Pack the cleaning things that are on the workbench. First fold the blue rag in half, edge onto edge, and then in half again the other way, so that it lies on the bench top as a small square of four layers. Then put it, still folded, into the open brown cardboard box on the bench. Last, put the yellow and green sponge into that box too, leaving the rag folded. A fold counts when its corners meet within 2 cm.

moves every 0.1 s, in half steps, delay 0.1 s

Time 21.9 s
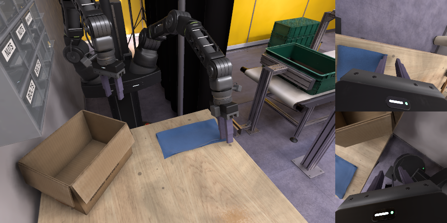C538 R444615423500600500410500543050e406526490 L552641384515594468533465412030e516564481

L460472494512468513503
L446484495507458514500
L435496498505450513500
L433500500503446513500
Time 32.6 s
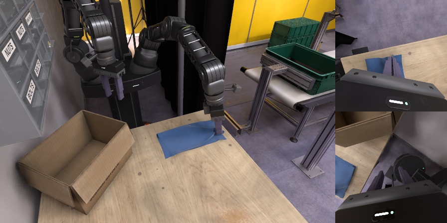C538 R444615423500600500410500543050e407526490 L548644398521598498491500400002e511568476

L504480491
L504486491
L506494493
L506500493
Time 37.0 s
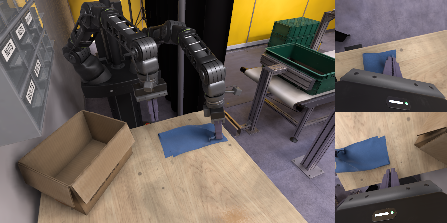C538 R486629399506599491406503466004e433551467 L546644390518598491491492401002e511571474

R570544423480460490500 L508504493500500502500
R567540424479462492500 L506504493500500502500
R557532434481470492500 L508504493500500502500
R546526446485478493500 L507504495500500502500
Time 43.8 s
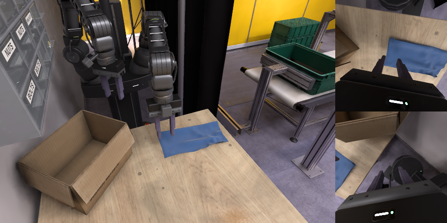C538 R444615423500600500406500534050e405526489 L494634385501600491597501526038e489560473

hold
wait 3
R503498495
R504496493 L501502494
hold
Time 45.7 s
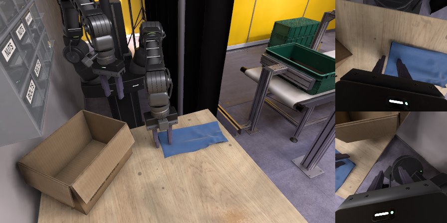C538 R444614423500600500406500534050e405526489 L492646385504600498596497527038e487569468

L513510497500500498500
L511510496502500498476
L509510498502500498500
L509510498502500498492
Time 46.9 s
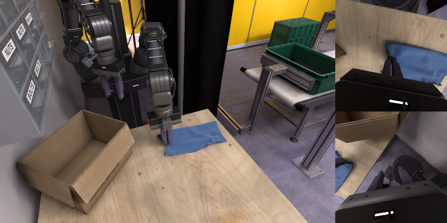C538 R444614423500600500406500534050e405526489 L496646386506600499596495526006e488570468

L513496497500500502500
L519482498497500505500
L519470498494500509500
L515470497494500507500
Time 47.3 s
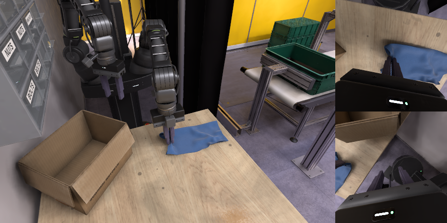C538 R444614422500600501406500534050e405526489 L498644386504600498596497527006e489568469

L511482496497500503500
hold
hold
hold
hold
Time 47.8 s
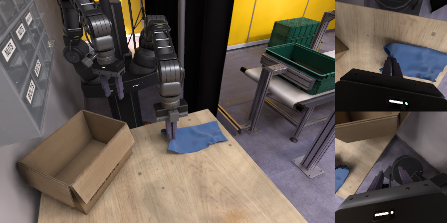C538 R444614422500600500406500534050e405526489 L500640387501600495596500527005e492564471

L515490497498500500500
L528474502
L543464507496500499500
L555462510496500499500
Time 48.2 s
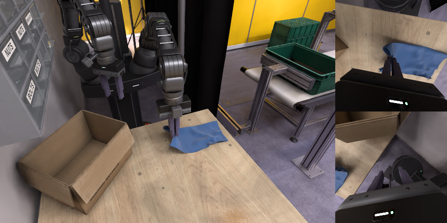C538 R444614423500600500406500534050e405526489 L503636387501600494596500527005e493562473

L563466511496500499500
L569478513
L571496511
L571514511502500498500
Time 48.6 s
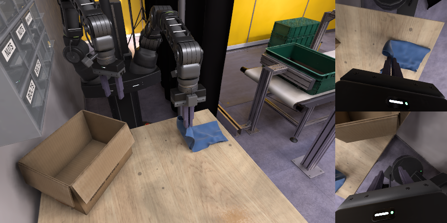C538 R444614423500600500406500534050e405526489 L518629392502600491596500527005e498557477

L569532511504500499500
L565542510504500501500
L561544509504500501500
L558540506504500499500
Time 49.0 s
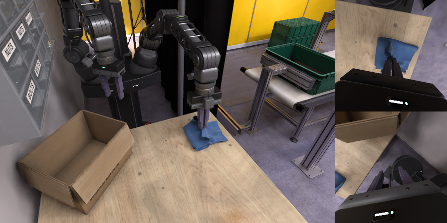C538 R444614422500600500406500534050e405526489 L532635396502600493596500527005e505561477

L550534504
L544528503
L536522502
L529514500
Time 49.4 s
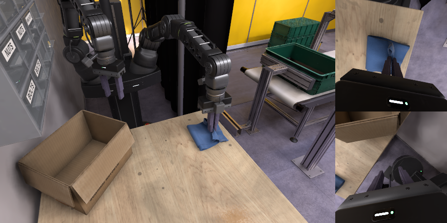C538 R444614423500600500406500534050e405526489 L541641398502600495596499526006e510566476

L515508495
L508504493
hold
hold
hold
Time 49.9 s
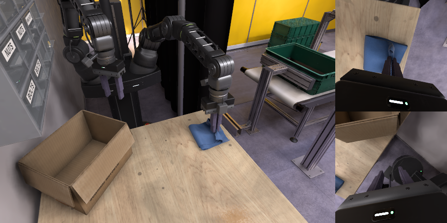C538 R444614423500600500406500534050e405526489 L544643399503600495596499526006e511567477

L506502493502500500524
hold
L506502493
L506500493
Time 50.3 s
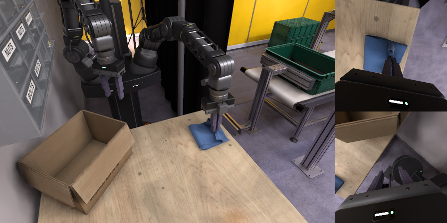C538 R444614423500600500406500534050e405526489 L544643399503600496596499526006e511568476

hold
hold
hold
hold
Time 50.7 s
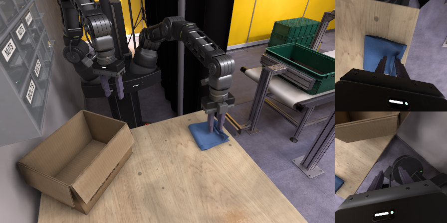C538 R444614423500600500406500534050e405526489 L544642399503600496596499526030e511568476

hold
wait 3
L505504495
hold
hold
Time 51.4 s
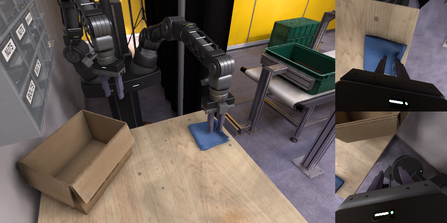C538 R444614423500600500406500534050e405526489 L544642399503600496596499526030e511567476

hold
L517506495501500496500
L533510499502500492500
L538510502502500490500
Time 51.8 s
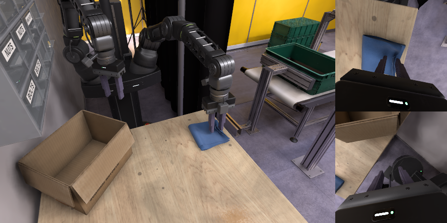C538 R444614423500600500406500534050e405526489 L546643400505600496596496526030e511567476

L540508502502500490500
L540504502502500488500
L537500500500498490500
L523486497496490499500
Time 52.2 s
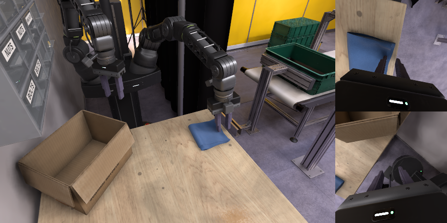C538 R444614423500600500406500534050e405526489 L554644402513599497596488527030e512568477

L509470496492480509500e488450520
L501462496489468512500
L495464497491460514500
L488476499496454511500
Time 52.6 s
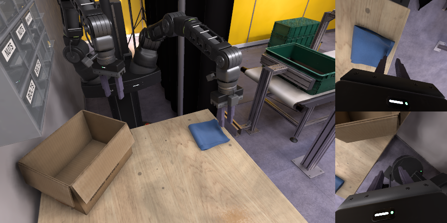C538 R444614423500600500406500534050e405526489 L555638403509599493591494541030e512564479

L484488501498450508500
L479494502501448506500
L479496502501448506500
L479496502501448506500
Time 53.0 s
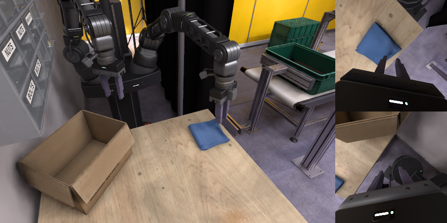C538 R444614423500600501406500534050e405526489 L549633404505600493565502576030e510560480

L481496504501448506500
L479496502503448505500
L479498502503448505503
L477500501501448504500
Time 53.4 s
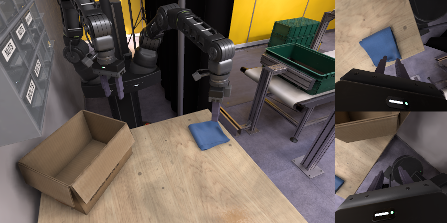C538 R444614423500600500406500534050e405526489 L544632406503600495535503594030e506557480

L479500504501448504508
L479502504503450505500
L479502502503452505500
L483504503503458503500
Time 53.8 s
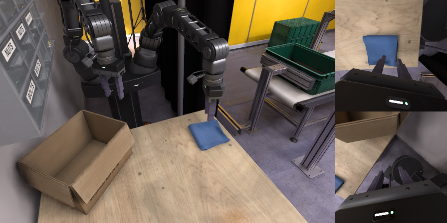C538 R444614423500600500406500534050e405526489 L538632408501600498491502600038e503554481

L486504499502470502500
L495504497502484500500
L501502496500496500503
L505502495500500500500
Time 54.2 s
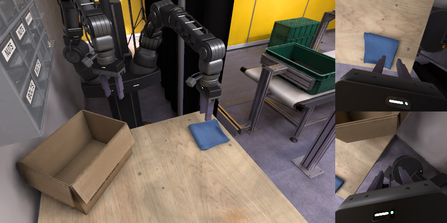C538 R444614423500600500406500534050e405526489 L534632408501600499471501596038e500553481

hold
hold
hold
hold
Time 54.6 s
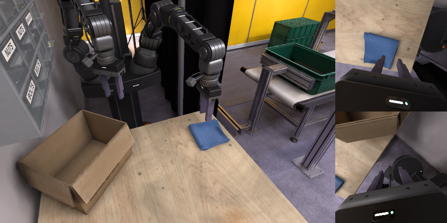C538 R444614423500600500406500534050e405526489 L535632408501600499472501596041e500553481

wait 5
R510494482489500504500
R519484467478502510500
R526476454471502512500
R530472445464502515500e514498542
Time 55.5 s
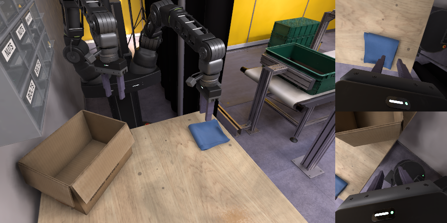C538 R446612418496599490406500535050e407526491 L535632408501600499472501596041e500553481

R531470439459504518500
R532468437457504518500
R530468435455502517500
R529472432455502519500
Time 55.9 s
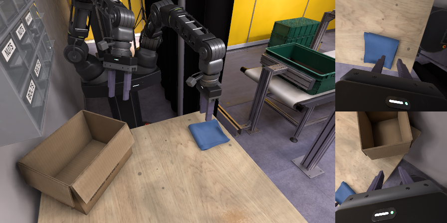C538 R453605406484591461407500537050e418529497 L535632408501600499472501596041e500553481

R524480425457502520500
R522490417457502518500
R515496409457504520500
R514500407457502520500
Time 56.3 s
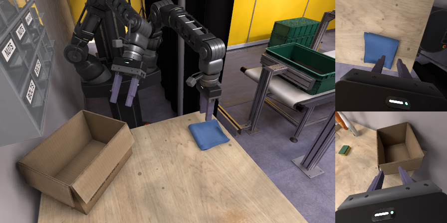C538 R457602390472571435408499539050e433538501 L535632408501600499472501596041e500553481

R511502408457502520500
R512502415459502518500
R511502427466500515500
R510502443475500511500
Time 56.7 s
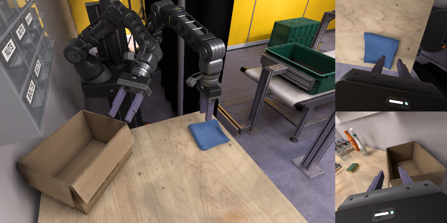C538 R460602371463544418409499541050e449556498 L535632408501600499472501596041e500553481

R507502469484500507500 L503502495
hold
hold
hold
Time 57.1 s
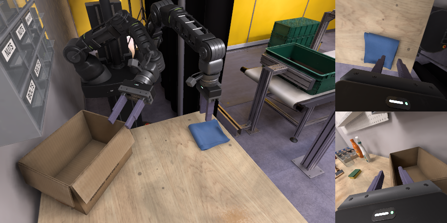C538 R460602366461534415409500542050e454565496 L535632408501600499472501596041e500553481

R505502495
hold
R503508495
R502518490
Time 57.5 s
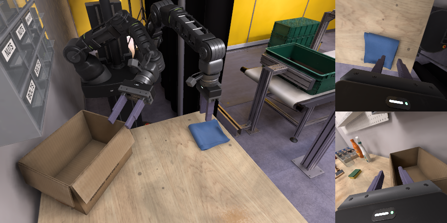C538 R460602366461534415409500541050e454565496 L535632408501600499472501596041e500553481

R499528487500500500492
R499532487
R498530489500500500485
R502524492
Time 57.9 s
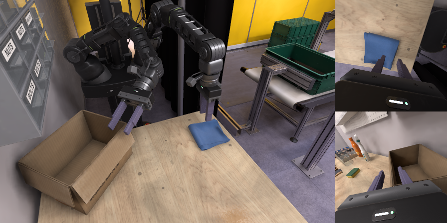C538 R459608364461534415409500541043e455567495 L535632408501600499472501596041e500553481

R504516493
hold
hold
R505502497500500500485
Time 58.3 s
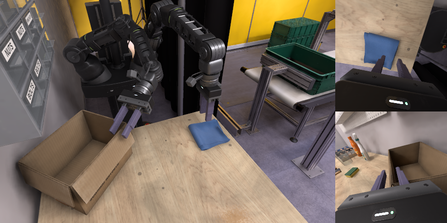C538 R458610363461534415409500541035e456569495 L535632408501600499472501596041e500553481

hold
hold
hold
R507502497502500502480
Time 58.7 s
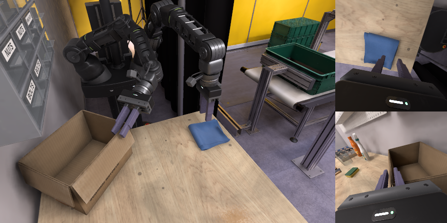C538 R458610363461534415409500541020e456569495 L535632408501600499472501596041e500553481

hold
R505502497500500500500
hold
hold
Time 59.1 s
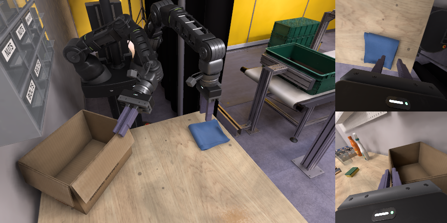C538 R459610363461535415409500541010e455569495 L535632408501600499472501596041e500553481

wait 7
R505504497
hold
hold
R509504504500496502500
R512502509500492502500
R517500514502490500500
R519500518502488500500
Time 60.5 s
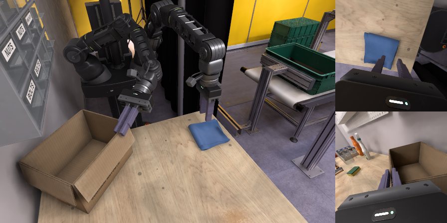C538 R459610365464534413408500538010e456568497 L535632408501600499472501596041e500553481

R518500520500486502500
R519500518500486502500
R516500514500488500500
R512500511500492502500
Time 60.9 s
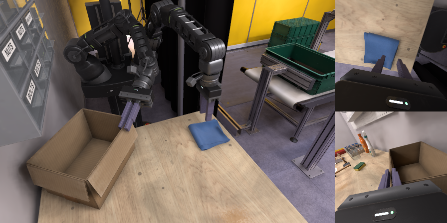C538 R462610370474535410404500528010e455566505 L535632408500600499472501596041e500553481

R509502506500496502500
R506502499
hold
hold
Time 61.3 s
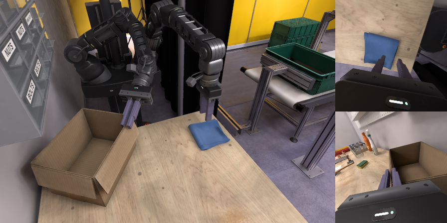C538 R463610372477535409403500524010e454565507 L535632408500600499472501596041e500553481

R509502506500494502500 L505520497498502500500
R515502515500486502500 L504538499496504499500
R519500525500480502500 L504548501496504499500
R520500531500476502500 L504552499496504499500
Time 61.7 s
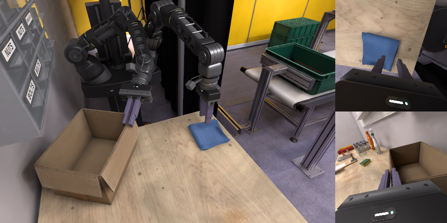C538 R465610373482535408402500519010e454564511 L535636408501600497473503596041e500552481

R522502533500474502500 L505546497496502499500
R522502533500474502500 L505536497498502500500
R522502533500474502500 L503528497
R520504531500474502500 L503520495500500500489
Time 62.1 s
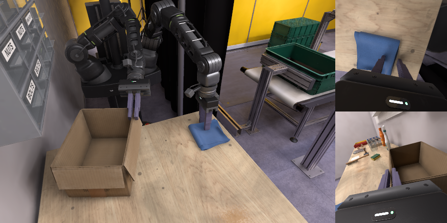C538 R468610381502534406400500498010e451562521 L535645409501600495475505597041e500553481

R516502530500474502500 L504510493
R517502528500474502500 L504510489500500500480
R517504526500472502500 L507512487
R515504526500472502500 L506512489500500502490
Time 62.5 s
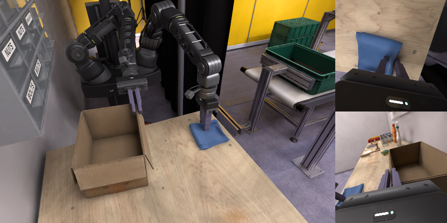C538 R471610389521535409403500477010e448561528 L535646408502600494476506597027e500554480

R515502526500474502500 L504512491502500502490
R513502523500474500500e490496520 L504512489502500500491
R512502521500474500500 L504514489502500500494
R512502521500472502500 L506514489502500500495
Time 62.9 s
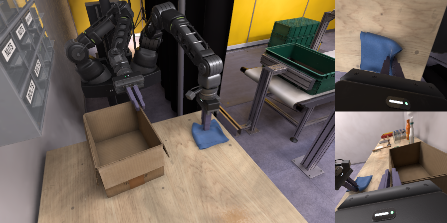C538 R474610396543535417411500454010e447561531 L536646406501600494476507597009e501555479

R512504519500472502500 L506514489
R509504516500474500500e494486489 L504514491
R509502516498474500500e495486485 L504514493
R509502516498474502500e492482480 L504514493
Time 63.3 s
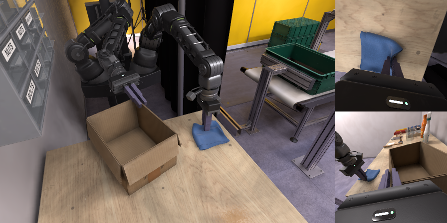C538 R475610401558535426421501438010e447559528 L536646405501600494476506597008e501557478

R508502510500480502500e490480479 L504514493
R507502508500484500500e491482484 L504512491
Re493488492 L506502491
R502502498500498502500 L506490491502500500500
